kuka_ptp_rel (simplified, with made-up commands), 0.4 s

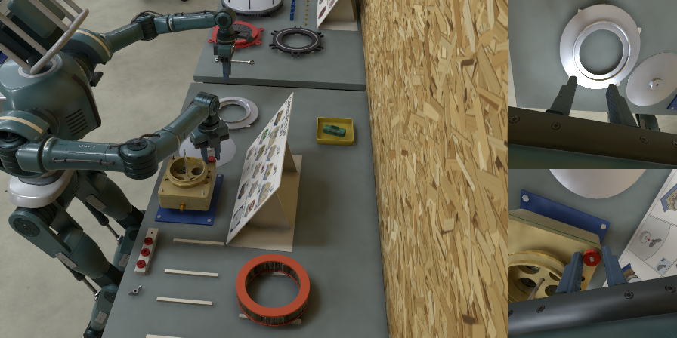R joints 89 2 -95 74 -89 85 128, 472 57 933, 0 0 -100, 83 56 0, 29. L joints 60 70 -48 80 88 -100 8, 456 472 972, 0 -18 -98, 2 -98 18, 43. Torso joints 397. Base. Camera 769 -1126 2019, -10 72 -68, 99 12 -1

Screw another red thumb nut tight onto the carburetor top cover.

R: PTP_REL {A1 0.02, A2 0.16, A3 0.00, A4 0.23, A5 -0.03, A6 -0.02, A7 0.18}
R: GRIP(33.2)
